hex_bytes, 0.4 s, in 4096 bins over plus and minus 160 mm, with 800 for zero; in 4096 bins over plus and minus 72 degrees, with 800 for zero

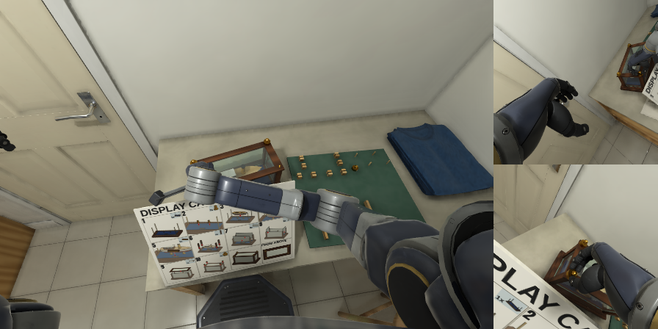R -143 598 306, 1 100 -1, -36 1 93, 12, tips 12 34 124, 23 61 124, 6 62 125, -10 40 62, -22 40 56. L -458 317 211, 8 98 19, -36 21 -91, 66, tips 15 -6 125, 21 -87 125, 4 -87 125, -12 -88 122, -27 -89 109. Base. Head -9 56. Camera 1577, 0 83 55, 100 0 0

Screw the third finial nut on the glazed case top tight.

8008077797FB805965C6B7EF7648178068498048088638158017FF8177FC7FA81A7F37FF807800800800505800800800800800800800800800800800800800800800800800800800800
